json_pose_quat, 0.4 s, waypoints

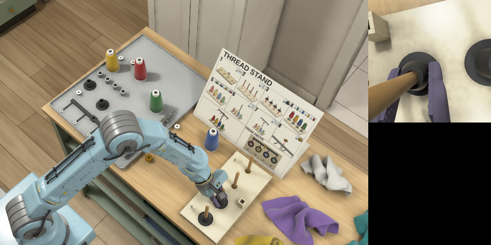R 517 -361 42, 0 -61 -79, -100 0 0, 30. Base. Camera -21 -639 1464, 42 34 -84, 66 -75 2
{"arm": {"position": [0.517, -0.361, 0.042], "rotation": [0.228, 0.669, -0.669, 0.230], "gripper": 0.030}, "base": [0.000, 0.000, 0.000]}

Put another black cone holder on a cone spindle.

{"arm": {"position": [0.517, -0.362, 0.038], "rotation": [0.228, 0.670, -0.668, 0.231], "gripper": 0.000}}
